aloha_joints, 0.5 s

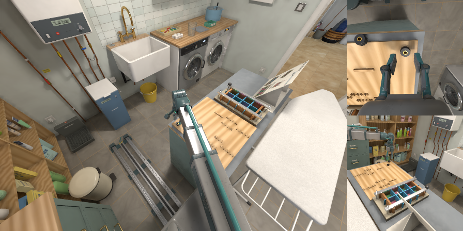R joints -61 91 102 102 0 -91 61, 377 579 903, 0 0 -100, 0 100 0, 42. Torso joints 630. Base. Camera 6 225 1613, 42 45 -79, 73 -68 0
[-1.058, 1.586, 0.102, 0.102, -0.004, -1.585, 1.059, 0.43, 0.630, 0.000, 0.000, 0.000]

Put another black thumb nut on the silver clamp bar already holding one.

[-1.055, 1.560, 0.103, 0.103, 0.000, -1.558, 1.056, 0.43, 0.630, 0.000, 0.000, 0.000]
